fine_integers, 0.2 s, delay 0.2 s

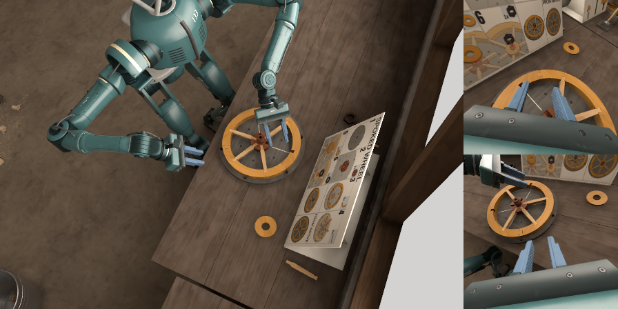R 447 -289 934, 44 54 -71, 77 -64 0, 28. L 592 -61 888, 64 -44 -63, -57 -82 0, 44. Base. Camera 1000 -524 2081, -37 24 -90, 73 67 -12
44724,-28935,93376,-23871,-11245,-9771,2764,59212,-6124,88823,25045,-7920,11944,4436,0,0,0

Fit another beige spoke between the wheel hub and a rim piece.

44732,-28929,93416,-23873,-11245,-9776,2764,62216,3557,88203,26026,-5778,12680,4436,-1,-23,0
